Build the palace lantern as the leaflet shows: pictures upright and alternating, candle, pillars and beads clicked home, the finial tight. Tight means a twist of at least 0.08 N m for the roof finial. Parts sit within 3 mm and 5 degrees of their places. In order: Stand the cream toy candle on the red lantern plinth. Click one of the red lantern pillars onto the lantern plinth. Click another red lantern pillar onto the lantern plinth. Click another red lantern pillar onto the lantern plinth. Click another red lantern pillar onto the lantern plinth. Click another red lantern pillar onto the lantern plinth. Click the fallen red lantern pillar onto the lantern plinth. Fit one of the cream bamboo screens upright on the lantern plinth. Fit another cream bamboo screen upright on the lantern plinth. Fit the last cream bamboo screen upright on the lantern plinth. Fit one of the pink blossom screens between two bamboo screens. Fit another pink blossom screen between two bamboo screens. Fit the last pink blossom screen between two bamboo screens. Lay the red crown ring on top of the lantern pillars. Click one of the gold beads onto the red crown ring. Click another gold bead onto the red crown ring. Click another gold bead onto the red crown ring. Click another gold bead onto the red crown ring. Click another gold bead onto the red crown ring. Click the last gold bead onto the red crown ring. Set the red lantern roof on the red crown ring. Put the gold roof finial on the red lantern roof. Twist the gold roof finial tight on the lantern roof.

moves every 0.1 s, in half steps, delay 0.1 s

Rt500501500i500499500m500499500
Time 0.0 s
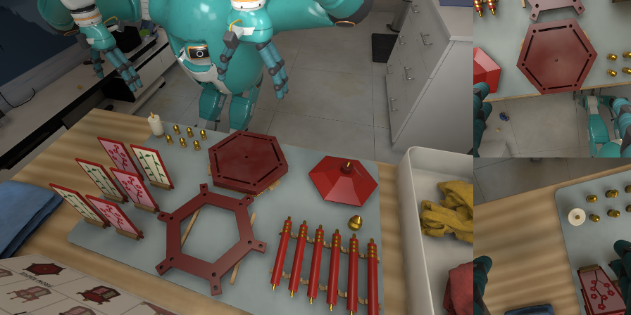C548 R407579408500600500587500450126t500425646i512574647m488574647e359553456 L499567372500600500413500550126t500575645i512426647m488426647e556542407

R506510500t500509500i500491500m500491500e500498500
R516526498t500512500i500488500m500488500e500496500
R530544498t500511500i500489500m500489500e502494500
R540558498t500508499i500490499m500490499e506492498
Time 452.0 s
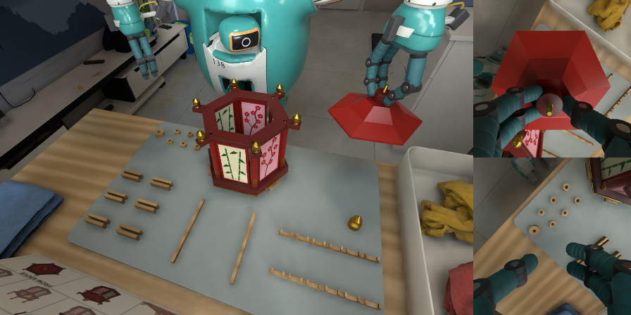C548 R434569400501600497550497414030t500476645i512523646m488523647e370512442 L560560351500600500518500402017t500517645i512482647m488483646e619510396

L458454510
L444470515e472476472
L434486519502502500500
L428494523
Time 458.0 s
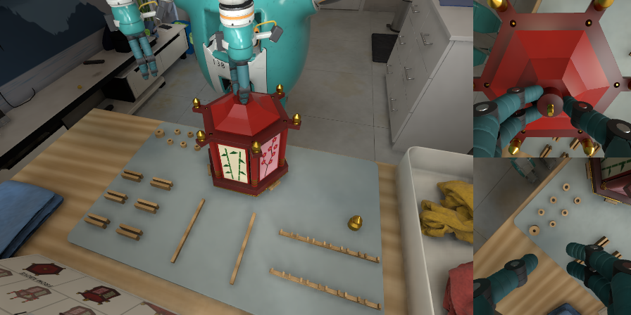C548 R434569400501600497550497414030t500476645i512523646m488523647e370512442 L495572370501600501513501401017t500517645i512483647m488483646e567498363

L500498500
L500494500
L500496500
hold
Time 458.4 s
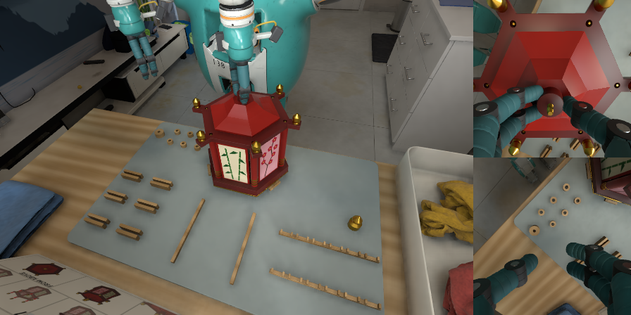C548 R434569400501600497550497414030t500476645i512523646m488523647e370513442 L495572370501600501513501401017t500517645i512483647m488483646e567498363

hold
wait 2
L500500500498500500500
L500502500
L498502502498500498500
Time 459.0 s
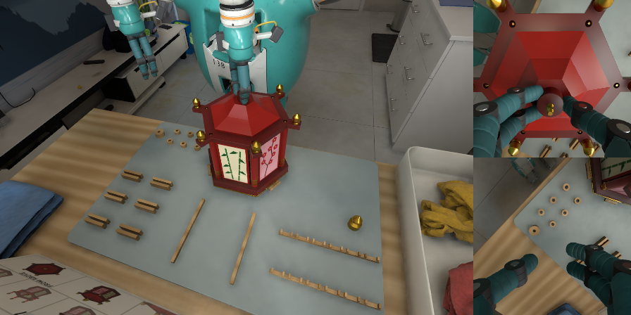C548 R434569400501600497550497414030t500476645i512523646m488523647e370513442 L495572370501600500513500401017t500517645i512483647m488483646e567498363

L498502502
L500502500
hold
hold
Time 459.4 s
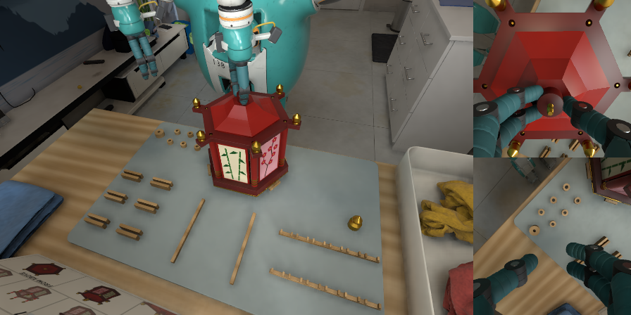C548 R433569400501600497550497414030t500476645i512523646m488523647e370513442 L495573370502600500513500401017t500517645i512483647m488483646e566498363

L500502500
hold
hold
L500502500
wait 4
Lt500487495i500511496m500510496
Lt500498499i500502499m500502499
L500500500t500501500i500499500m500499500
Lt500502500i500498500m500498500
Lt500503500i500497500m500497500
Lt500506500i500494500m500494500
Lt500512499i500488499m500487500
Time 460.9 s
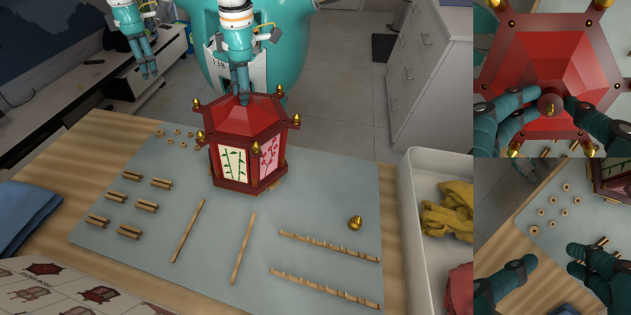C548 R434569400501600497550497414030t500476645i512523646m488523647e370513442 L495573370502600500513500401024t500521646i512479647m488480646e566498363

Lt500510500i500491500m500490501
Lt500506500m500494500
hold
hold
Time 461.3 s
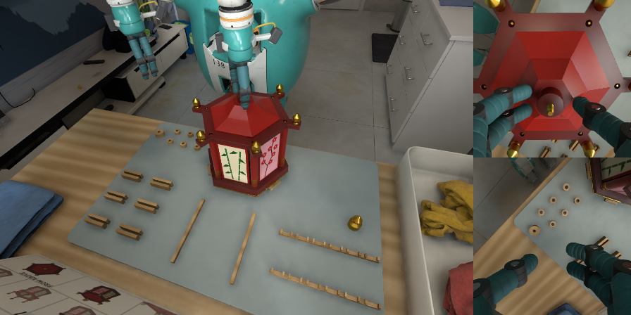C548 R434569400501600497550497414030t500476645i512523646m488523647e370513442 L495573370502600500513500401044t500531646i512470647m488470646e566498363

L500494500
L500484500
L498474500
L498466500498498500500
L500450500500494502500
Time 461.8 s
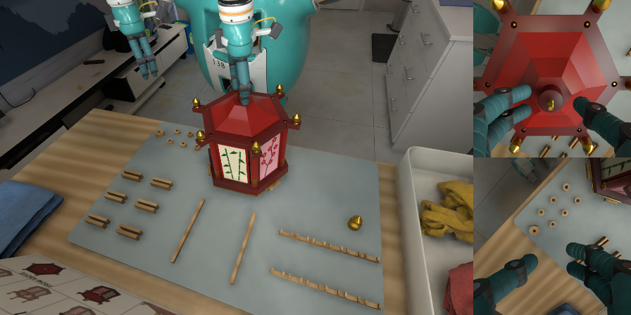C548 R434569400501600497550497414030t500476645i512523646m488523647e370513442 L495570370502600500513500401044t500531646i512470647m488470646e567497364

L506438498500492502500
L524448484500488502500
L542468468500484502500
L558486453500482502500
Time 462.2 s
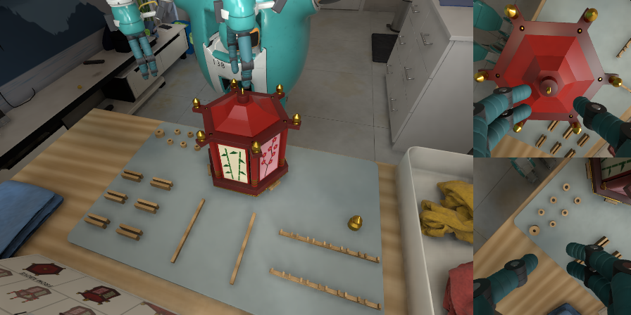C548 R433569400501600496550496414030t500476645i512523646m488523647e370512442 L497559369501600499519499402045t500531646i512470647m488470646e571493367

L565496447500482500500
L567498445500480500500e558512519
L567498443500480498500
L567498443500482498500
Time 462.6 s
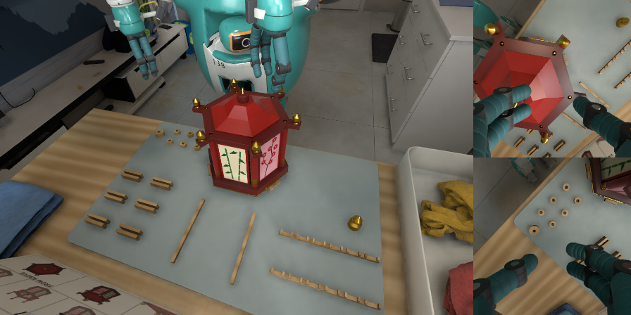C548 R434569400501600497550497414030t500476645i512523646m488523647e370512442 L510557358500600500533500406045t500531646i512470647m488470646e584496370

L567506443500482498500
L565508445500482500500
L565518449500480500500
L561530451498480500500
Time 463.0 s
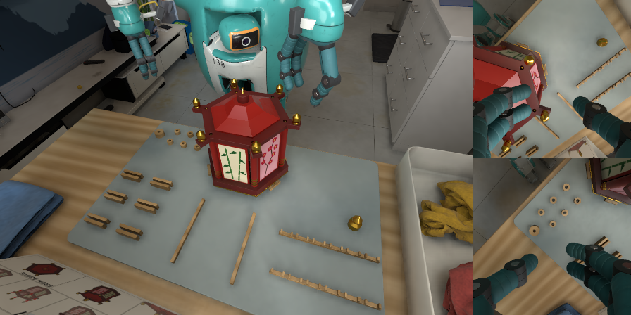C548 R434570400501600497550497414030t500476645i512523646m488523647e370512442 L525557346500600500546500411045t500531646i512470647m488470646e594500374

L557542451498480500500
L555546451500478500500
L556548453500478500500
L556550453500480498500e514514504
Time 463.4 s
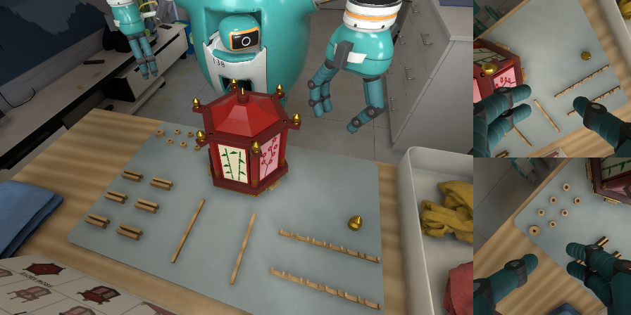C548 R434569400501600497550497414030t500476645i512523646m488523647e370512442 L538566336500600500559500419045t500531646i512470647m488470646e600505376

L555550451498480498500
L554550453498480500500
L552552455500478500500
L544550462500480500500
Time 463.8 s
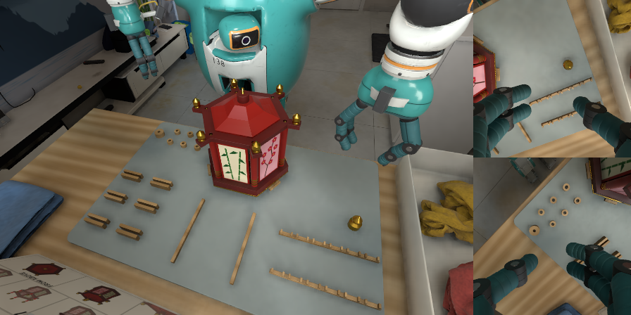C548 R434569400501600497550497414030t500476645i512523646m488523647e370512442 L550576326500600500571500429045t500531646i512470647m488470646e603509377

L532552472498484500500
L518556484498488500500
L508556492500490500500
L502556496500492500500e492510488
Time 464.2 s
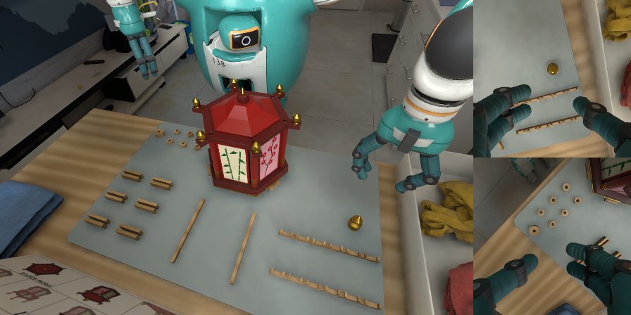C548 R434569400501600497550497414030t500476645i512523646m488523647e370512442 L557589319500600500580500439045t500531646i512470647m488470646e603514375

L500558498498492500500
L500558502498490500500
L500552502500490500500
L500550500500492500500
